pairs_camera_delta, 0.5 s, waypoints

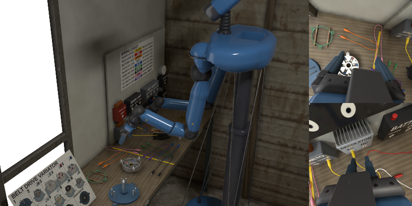R -80 122 2533, -51 56 66, 60 -32 74, 28. L -178 218 2160, -39 75 54, 44 -37 82, 94. Base. Camera 1256, 1 -91 -41

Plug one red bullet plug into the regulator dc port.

R: position x=+52 y=-22 z=+29 rotation rx=-3.6 ry=+32.5 rz=+11.4 | L: position x=-1 y=+0 z=+0 | base forward=+0 left=+0 turn_left=+0.0
